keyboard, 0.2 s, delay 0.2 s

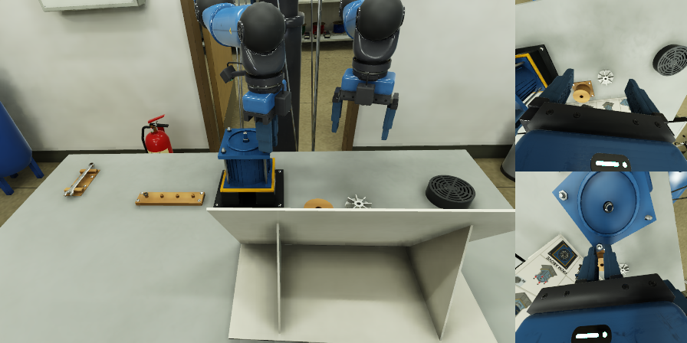R 0 350 527, 0 100 0, 44 0 90, 15. L 202 356 573, 0 100 0, 92 0 -38, 94. Camera 525, -4 63 78, 100 6 0

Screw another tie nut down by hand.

R> w2 q11
